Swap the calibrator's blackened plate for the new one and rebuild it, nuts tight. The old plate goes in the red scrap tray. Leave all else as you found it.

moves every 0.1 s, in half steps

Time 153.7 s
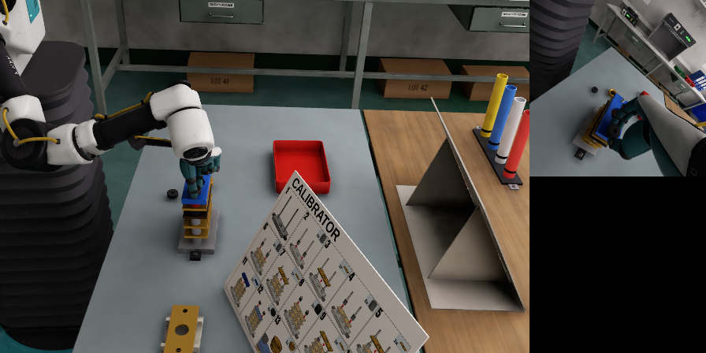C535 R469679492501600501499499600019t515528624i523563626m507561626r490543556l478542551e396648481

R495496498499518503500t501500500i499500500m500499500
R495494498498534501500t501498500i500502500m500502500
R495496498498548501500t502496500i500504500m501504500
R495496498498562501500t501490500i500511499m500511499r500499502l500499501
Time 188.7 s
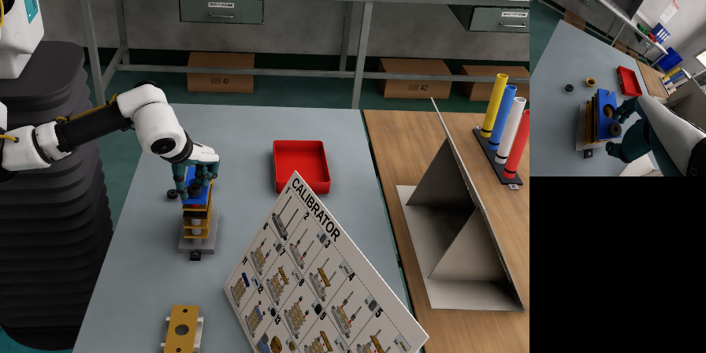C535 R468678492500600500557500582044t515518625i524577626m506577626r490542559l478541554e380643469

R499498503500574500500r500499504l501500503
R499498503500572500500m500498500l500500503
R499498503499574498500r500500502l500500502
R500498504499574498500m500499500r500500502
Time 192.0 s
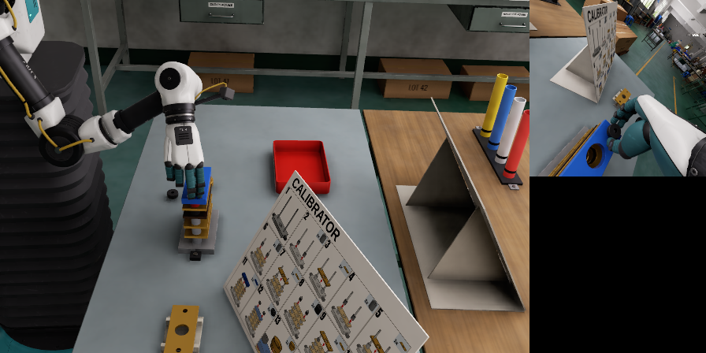C535 R469679492500600500524500403024t515525625i525563626m506565625r490541566l479539560e394671522

R496498502500466500500i499499499m500495500
R496496502500460500500m500495500
R497496504500458500500t500506499i499493499m500498499
R497496504502458499500t501517496i498488497m500494496r500500498l500500498
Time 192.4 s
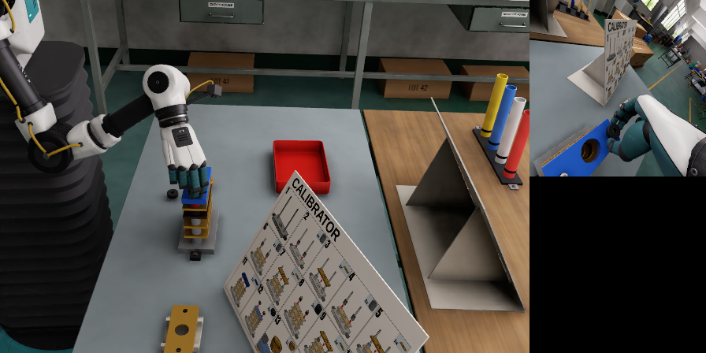C535 R469679491500600500548500412022t515525624i524563626m506561626r490541566l479539560e388672517

R497496504502460499500t502526492i498483495m499490494r500500497
R499496503500460500500t502526491i497483494m499488494l501500497
R499496503500458500500t502526491i497482493r500500497
R497496504500458500500m500488495r500500497l501501497
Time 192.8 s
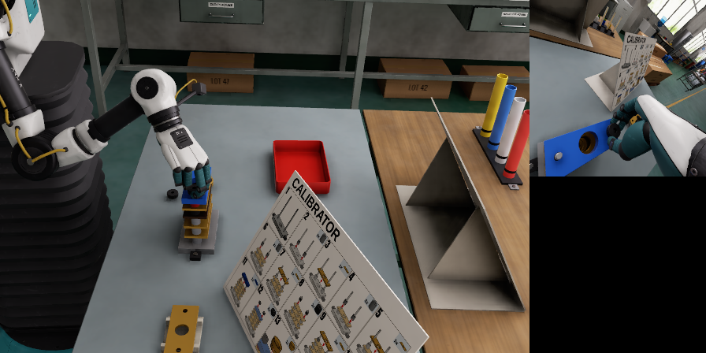C535 R469679492500600500570500429018t515528624i524562626m505560624r490541562l479539557e383672509

R497494504500458500500
R497496504500458500500r500500497l500500498
R496496502502458499500l500500498
R495496503502458499500
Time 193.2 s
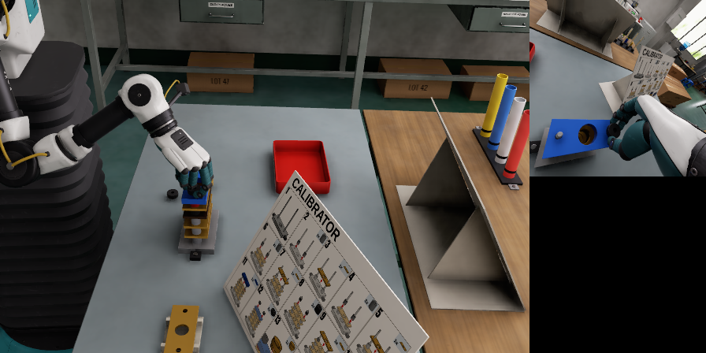C535 R469679492500600500587500452018t515528624i525562626m506560625r490540559l479539554e377669497

R495496503502460499500r500501498l500501498
R496496504500460500500
R496496504500460500500
R496496504500458500500i496481493r500501499l500501499
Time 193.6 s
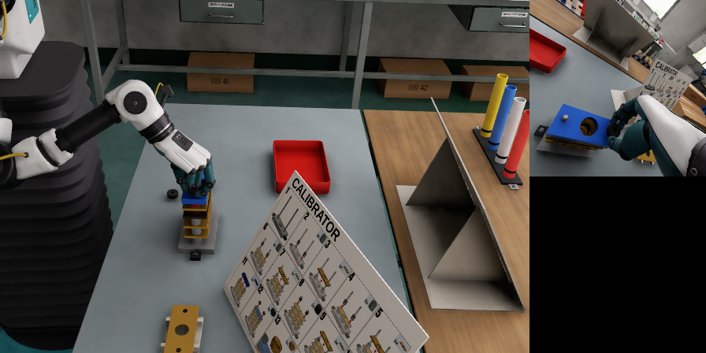C535 R469679492500600500597500477018t515528624i525562626m506561625r490541557l479540552e372662484

R495496503502458499500
R495496503500458500500
R495496503500458500500i495481493r500501499l500501499
R496496504501460502500
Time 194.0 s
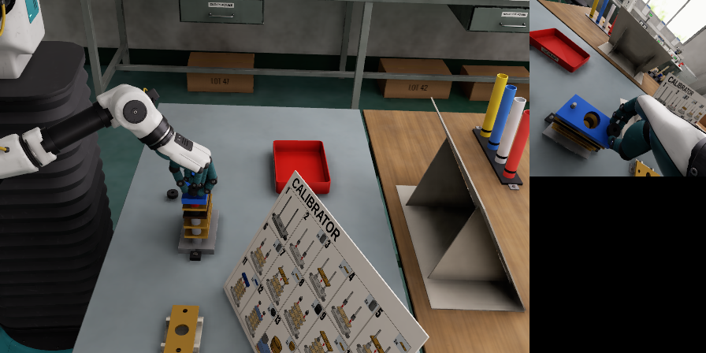C535 R469679492500600500600500506018t515529623i526562626m506561625r490542557l478542551e369652472

R495496503501460502500
R495496503500460500500
R495496503500458500500
R495496503501458502500
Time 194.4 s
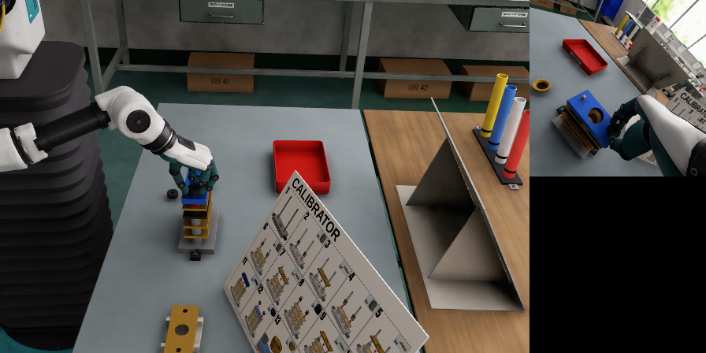C535 R469679492501600500594500533018t514529623i525563626m506562625r490543556l478542551e368643466

R496496500501458502500t504524492
R496494500500460500500
R494494501500460500500
R494494501501458502500
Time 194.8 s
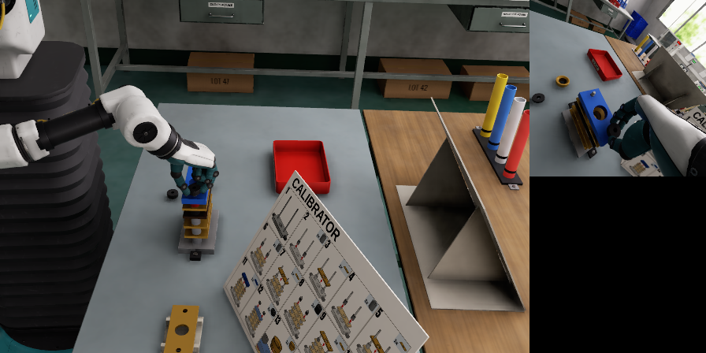C535 R469679492501600500584500555018t515529624i525563626m506562625r490543556l478542551e371640464

R494494501501458502500
R495494503500458500500
R494496501500458500500
R494496501498458501500
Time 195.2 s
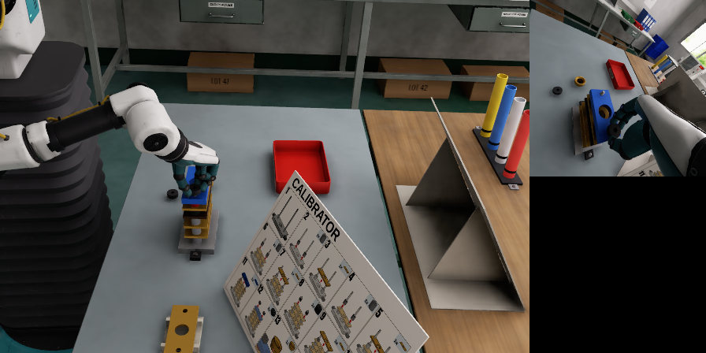C535 R469679492501600501563499578018t514529624i525562626m506562625r490543556l478542551e376642467

R494496501499458503500t505524491i496480492
R496496500499458503500
R495496498501458502500
R495494498498458501500
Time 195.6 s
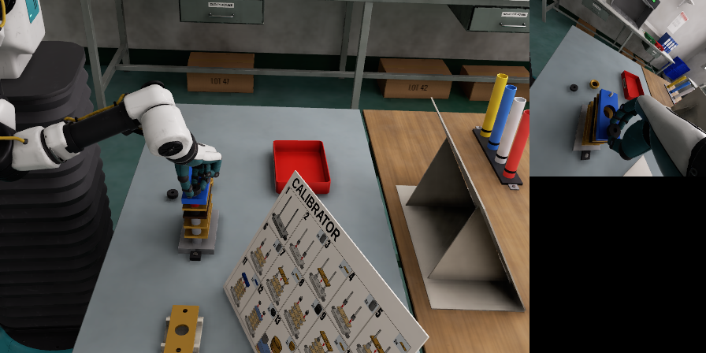C535 R469679492500600501538499592018t515529624i525562626m506561625r490543556l478542551e384645472

R495494498498458501500
R495494498498460501500
R495494498498462501500
R495494498498466501500
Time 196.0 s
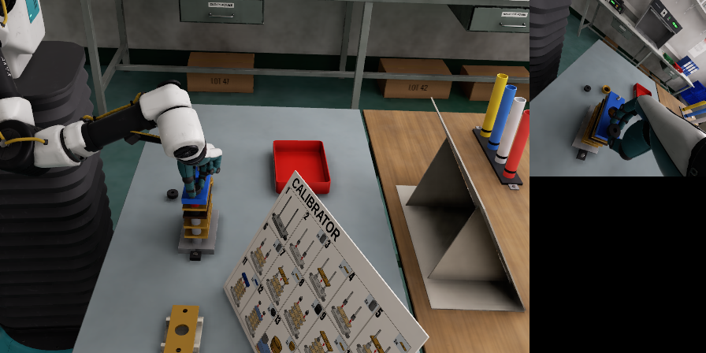C535 R469679492501600501512499599018t515528624i525562626m506561625r490543556l478542551e392647478

R495496498498476501500
R495496498499484503500
hold
hold
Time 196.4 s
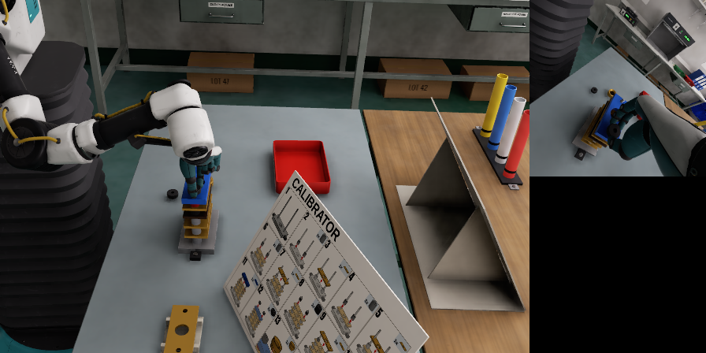C535 R469679492500600501500499600018t515528624i525562626m506561625r490543556l478542551e397647481

R495496498498500501500
Rt505525491i495479491
hold
R495496498498504501500t502513497i497489497m500494498
R495496498498512501500t499500500i501500500m500500501
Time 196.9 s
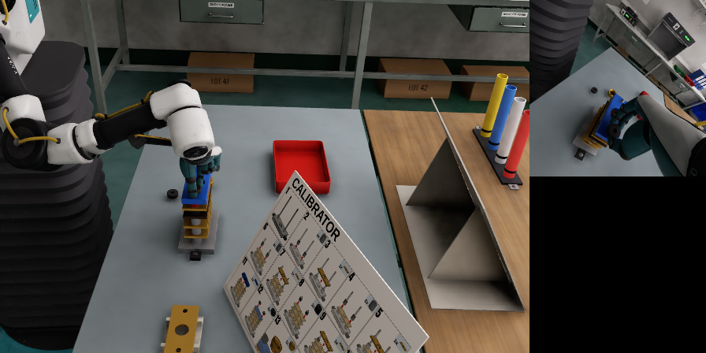C535 R469679492500600501501499600019t515528624i525562626m506561626r490543556l478542551e396647481

R495494498498526501500t500498500i501502500m500502500
R495496498498540501500t501496500i500504500m500504500
R495496498498554501500t501491500i500512499m500511499r500499502l500499501
R496496500500566500500t500491500i498514499m500513499r500497503l501497503
